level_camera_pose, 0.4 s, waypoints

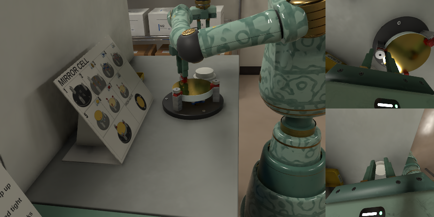R 152 429 1480, 0 100 -1, 100 0 8, 24. L 38 485 1183, 0 100 0, 37 0 -93, 34. Base. Camera 587, -4 48 88, 100 8 0
R538607620500600499600500508024 L510621546500600500537500407034 B500500500

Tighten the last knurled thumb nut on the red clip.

L510621546500600500595500468034
